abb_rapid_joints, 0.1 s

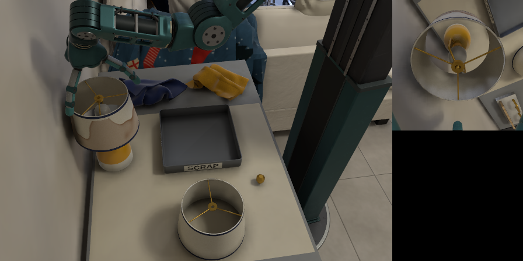R joints 0 41 69 -36 -92 -119, 613 -62 307, 0 1 -100, -37 93 1, 148, tips 0 -108 137, 94 54 138, -94 54 138. Torso joints 844. Base. Camera 544 673 921, -18 -64 -75, -96 27 0
MoveAbsJ [-0.2,40.6,69.3,-36.4,-92.4,-119.1], vmax, fine, tool0;
g_MoveTo 147.8;
Set_thumb [0.0,-108.0,136.7];
Set_index [93.6,54.1,137.8];
Set_middle [-93.8,54.1,137.8];
Set_torso [843.9];
Set_base [0.0,0.0,0.0];

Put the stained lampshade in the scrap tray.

Set_thumb [0.0,-108.2,135.3];
Set_index [94.5,54.6,137.0];
Set_middle [-94.6,54.7,137.0];
Set_base [0.1,0.0,0.0];
